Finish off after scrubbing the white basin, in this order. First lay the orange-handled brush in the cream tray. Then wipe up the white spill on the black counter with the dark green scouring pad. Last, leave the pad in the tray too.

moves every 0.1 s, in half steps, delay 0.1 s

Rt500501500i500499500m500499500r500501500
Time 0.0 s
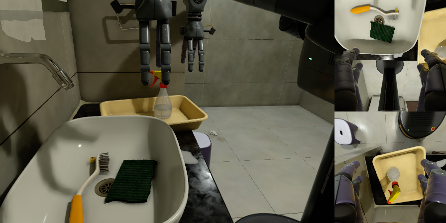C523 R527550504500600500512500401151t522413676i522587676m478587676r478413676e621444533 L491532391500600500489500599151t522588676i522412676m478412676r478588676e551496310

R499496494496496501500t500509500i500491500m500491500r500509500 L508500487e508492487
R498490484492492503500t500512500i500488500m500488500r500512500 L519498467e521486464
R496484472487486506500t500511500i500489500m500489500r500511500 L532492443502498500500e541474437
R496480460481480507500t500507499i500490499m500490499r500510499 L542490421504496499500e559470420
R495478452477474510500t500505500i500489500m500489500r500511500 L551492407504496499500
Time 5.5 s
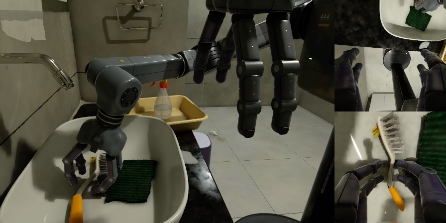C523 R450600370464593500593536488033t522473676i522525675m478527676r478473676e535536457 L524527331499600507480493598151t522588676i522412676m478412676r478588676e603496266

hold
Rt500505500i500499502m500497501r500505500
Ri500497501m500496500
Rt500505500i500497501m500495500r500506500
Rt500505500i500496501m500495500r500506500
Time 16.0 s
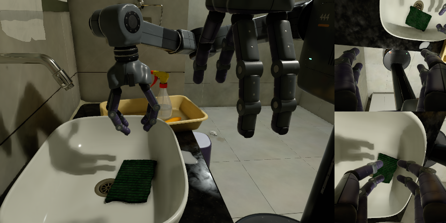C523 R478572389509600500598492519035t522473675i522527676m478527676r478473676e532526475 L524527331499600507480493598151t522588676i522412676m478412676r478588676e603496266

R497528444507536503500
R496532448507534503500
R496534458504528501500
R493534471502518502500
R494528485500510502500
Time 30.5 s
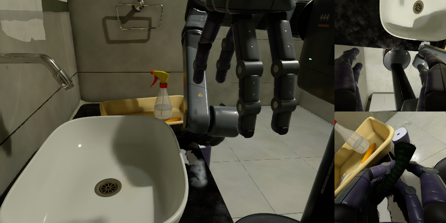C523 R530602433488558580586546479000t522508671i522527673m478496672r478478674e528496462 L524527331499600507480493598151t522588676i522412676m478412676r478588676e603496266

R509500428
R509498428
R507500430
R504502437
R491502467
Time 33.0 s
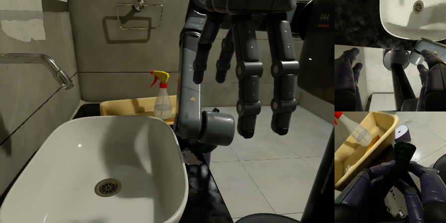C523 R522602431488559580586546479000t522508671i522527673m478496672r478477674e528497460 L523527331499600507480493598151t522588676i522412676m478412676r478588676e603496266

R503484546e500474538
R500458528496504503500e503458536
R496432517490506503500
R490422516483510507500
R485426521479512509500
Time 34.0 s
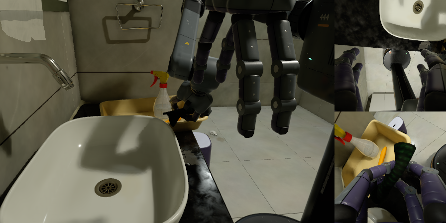C523 R519582442490572569580547462000t522508671i522527673m478496672r478478674e533479486 L524527331499600507480493598151t522588676i522412676m478412676r478588676e603496266

hold
hold
hold
R498500502
hold
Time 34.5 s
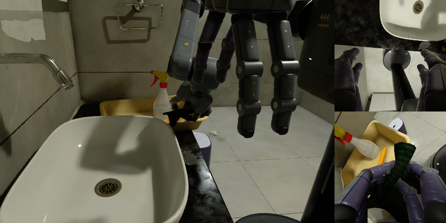C523 R519582442490571569580547462000t522508671i522527673m478496672r478478674e533479486 L524527331499600507480493598151t522588676i522412676m478412676r478588676e603496266

hold
hold
R513516490504498499500
R529532477508496497500
R543548463513492494500
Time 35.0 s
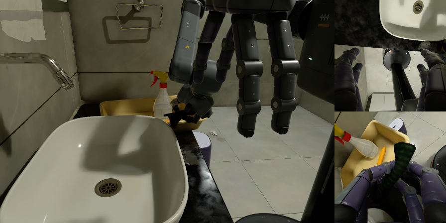C523 R522585440490570571581547465000t522508671i522527673m478496672r478478674e532481481 L524527331499600507480493598151t522588676i522412676m478412676r478588676e603496266

R549558452517490493500
R550564444519490491500
R544562443517492491500
R530550445509494495500
R518532445504496497500
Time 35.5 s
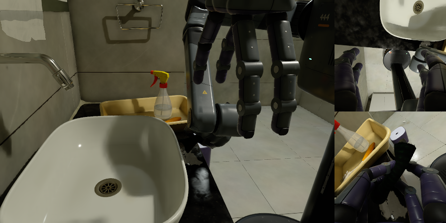C523 R533600425489558580586546479000t522508671i522527673m478496672r478477674e529497456 L523527331499600507480493598151t522588676i522412676m478412676r478588676e603496266

R513516437
R514506431
R509500430
R503500439
R493500467
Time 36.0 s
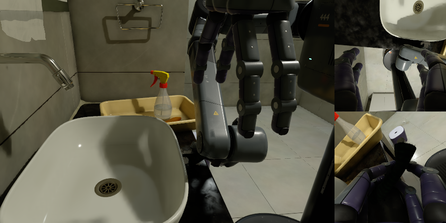C523 R535602407489558581587546479000t522508671i522527673m478496672r478477674e532504441 L524527331499600507480493598151t522588676i522412676m478412676r478588676e603496266

R484500500
R481498537
R486496565
R489498573
R490494568
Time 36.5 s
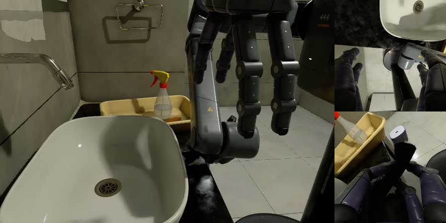C523 R532602418488559580587545479000t522508671i522527673m478496672r478477674e529500449 L523527331499600507480493598151t522588676i522412676m478412676r478588676e603496266

R493474560498502502500
R490448554495504505500
R479432558487508508500
R467428564479512509500
R459436563475514510500
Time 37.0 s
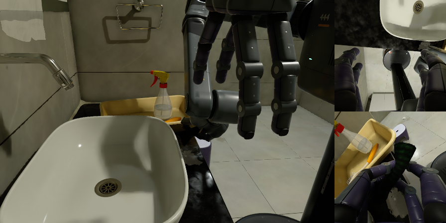C523 R527589434489566574583548470000t522508671i522527673m478496672r478477674e530486473 L524527331499600507480493598151t522588676i522412676m478412676r478588676e603496266

R456452555476516512500
R460468541481514509500
R469480525487508506500
R483490511494504503500
hold
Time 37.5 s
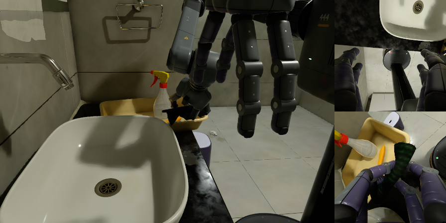C523 R518581443490577563575547455000t522508671i522527673m478496672r478477674e536478493 L524527331499600507480493598151t522588676i522412676m478412676r478588676e603496266

hold
hold
hold
R485494510494504503500e509490517
R469490523488508504500
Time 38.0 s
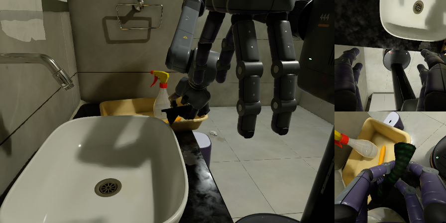C523 R517581444490577563575547453000t522508671i522527673m478496672r478477674e536478494 L523527331499600507480493598151t522588676i522412676m478412676r478588676e603496266

R448486532481512507500
R433488539477514508500
R422492542473518506500
R413500542473520506500
R409508540473520506500
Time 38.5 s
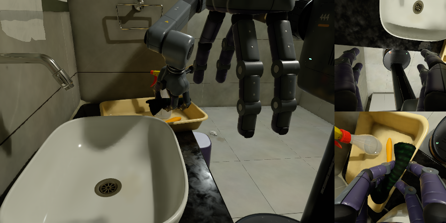C523 R498579454494589546563539433000t522508671i522527673m478496672r478478674e544479512 L524527331499600507480493598151t522588676i522412676m478412676r478588676e603496266

R409516542473520506500e520524541
R414522548473522506500e520524537
R419526551472522504500e517530534
R426530558474522502500e517534532
R433536563474522502500e514532526
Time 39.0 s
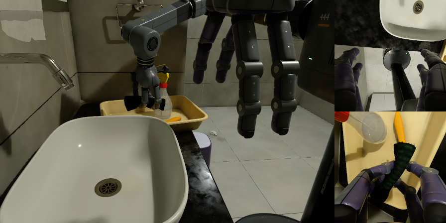C523 R475585467498597523546521414000t522508671i522527673m478496672r478478674e549487521 L524527331499600507480493598151t522588676i522412676m478412676r478588676e603496266

R443548563476522500500e514538524
R454558558478520499500e509540517
R470564543484514500500
R482560525490508502500
R494548511
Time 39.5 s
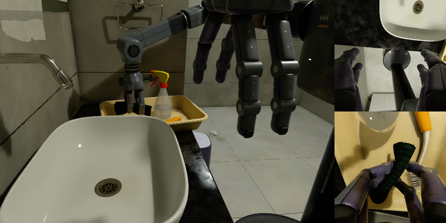C523 R465601480502600506532505405000t522508671i522527673m478496672r478478674e550497524 L523527331499600507480493598151t522588676i522412676m478412676r478588676e603497266

R499534504
R500518502
hold
hold
hold
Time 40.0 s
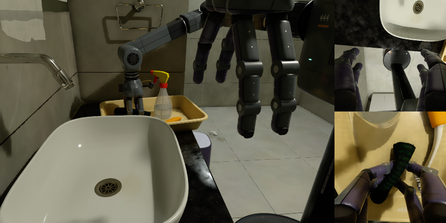C523 R464605481501600506532505405000t522508671i522527673m478496672r478478674e550499524 L524527331499600507480493598151t522588676i522412676m478412676r478588676e603496266

hold
hold
R502498498
hold
hold
